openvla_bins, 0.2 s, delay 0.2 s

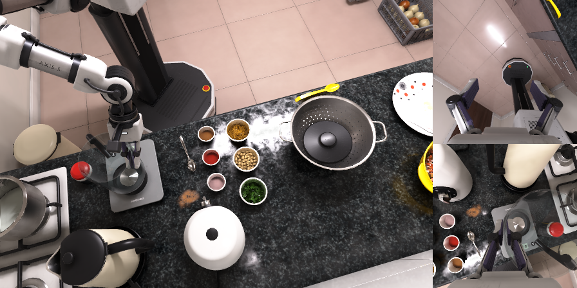R -219 46 735, -3 80 60, -100 0 -5, 7. L 247 -663 746, 7 39 92, -50 81 -31, 96. Camera 872, -7 -39 -92

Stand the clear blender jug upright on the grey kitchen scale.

128 129 130 130 130 127 106 128 128 128 128 128 128 255
